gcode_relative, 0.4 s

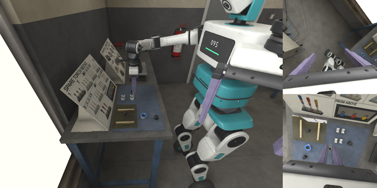R 489 -124 101, 1 0 -100, -8 -100 0, 17. L 306 378 323, 0 0 -100, 76 -65 0, 128. Base. Camera 532 523 542, -11 -80 -59, -99 13 1

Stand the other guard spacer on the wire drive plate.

T1 G91 G1 X-1.5 Y-70.3 Z37.2 A0.0 B0.0 C0.0 S12.2
